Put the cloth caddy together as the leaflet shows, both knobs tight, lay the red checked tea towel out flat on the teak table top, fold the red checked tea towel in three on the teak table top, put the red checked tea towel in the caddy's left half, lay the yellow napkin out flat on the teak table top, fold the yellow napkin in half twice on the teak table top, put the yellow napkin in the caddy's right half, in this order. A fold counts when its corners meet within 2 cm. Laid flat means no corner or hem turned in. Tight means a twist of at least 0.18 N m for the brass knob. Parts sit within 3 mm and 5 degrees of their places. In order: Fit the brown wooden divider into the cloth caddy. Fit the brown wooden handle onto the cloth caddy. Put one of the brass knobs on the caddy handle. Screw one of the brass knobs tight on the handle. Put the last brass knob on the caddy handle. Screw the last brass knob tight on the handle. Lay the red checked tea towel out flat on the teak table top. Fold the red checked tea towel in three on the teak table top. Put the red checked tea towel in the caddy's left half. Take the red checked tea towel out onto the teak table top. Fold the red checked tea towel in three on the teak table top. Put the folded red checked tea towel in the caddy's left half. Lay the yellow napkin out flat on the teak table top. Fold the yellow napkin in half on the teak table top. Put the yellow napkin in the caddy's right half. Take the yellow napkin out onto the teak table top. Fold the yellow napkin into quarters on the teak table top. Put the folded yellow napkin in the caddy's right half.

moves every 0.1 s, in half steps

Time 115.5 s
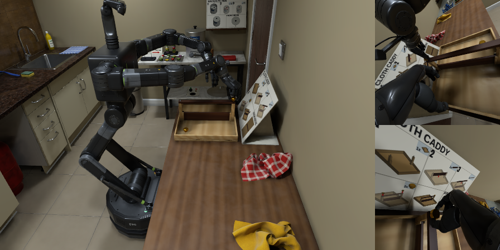C533 R558664582500600501583501445017t514525625i515569626m507545569r490541562l478540556e476611543 L529657626499600503454497589069t515495625i524411625m506411625r490459566l478461560e463603701

Rt497497500i504503500
Rt489501500i510499500
Rt484506500i515495500
Rt485509499i514492500
Rt493509499i506492499
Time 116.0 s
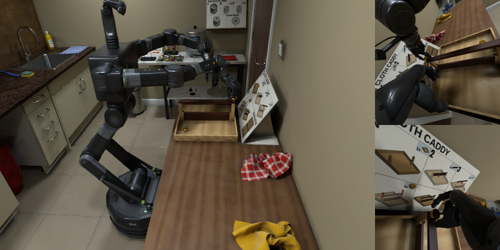C533 R558664582500600501583501445011t497529625i532565626m507545569r490541562l478540556e476611543 L529657626499600503454497589069t515495625i524411625m506411625r490459566l478461560e463603701

Rt502510499i499491498
Rt508511500i494490498
Rt510507500
Rt509505500i495493498
Rt510505500i495494498
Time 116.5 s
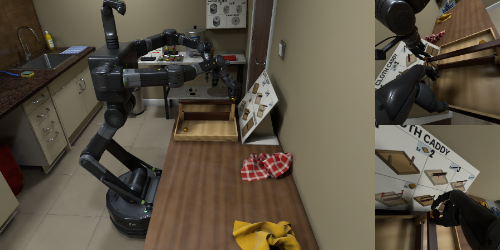C533 R558664582500600501583501445005t501533625i529561625m507545569r490541562l478540556e476611543 L529657625499600503454497589069t515495625i524411625m506411625r490459566l478461560e463603701

Rt510505499i494494497
Rt510505499i493495498
Rt511506498i492494497
Rt512507498i493494498
Rt512508498i494493498
